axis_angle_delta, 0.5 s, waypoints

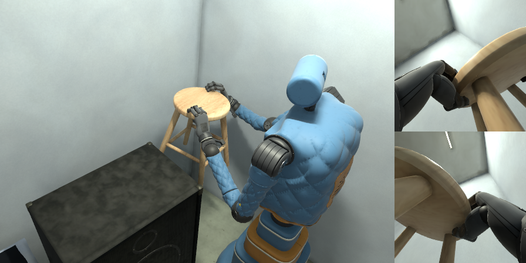R 633 -157 1074, 56 82 13, -4 -13 99, 26, tips 15 21 124, 25 62 123, 6 63 123, -14 63 120. L 547 60 1095, 94 -32 -14, -10 12 -99, 26, tips 16 -18 124, 25 -60 123, 6 -62 122, -14 -61 121. Camera -267 1078 2036, 48 -62 -63, -76 -65 6

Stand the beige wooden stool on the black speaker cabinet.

right position: 3.5 0.1 18.2; rotation: 0.12 0.05 -0.99 5.5; gripper: 1.1; thumb: 0.4 3.3 -1.0; index: -0.1 -0.9 -0.3; middle: 0.0 -0.2 -0.1; ring: 0.0 -0.2 -0.1
left position: 5.6 0.7 18.4; rotation: 0.05 0.14 -0.99 5.8; gripper: 1.1; thumb: 0.5 -3.6 -1.1; index: -0.1 1.0 -0.4; middle: 0.0 0.0 0.0; ring: 0.0 0.2 -0.1
